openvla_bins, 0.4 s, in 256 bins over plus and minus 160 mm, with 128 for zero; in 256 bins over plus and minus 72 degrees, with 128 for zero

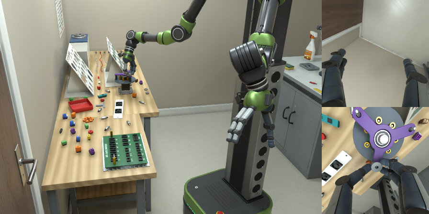R -205 -222 2080, 3 87 49, 52 -43 74, 18, tips 0 -17 145, 12 19 146, -12 17 146. L 260 94 892, -16 99 -3, 87 15 47, 126, tips 0 75 145, 12 -74 147, -12 -74 147. Base. Camera 1654, 1 -90 -43

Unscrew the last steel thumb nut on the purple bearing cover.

129 128 128 128 96 112 4 128 130 127 128 126 127 128 126 128 128 128 128 128 128 128 255 128 128 128 128 128 128 128 128 128 128 128 128
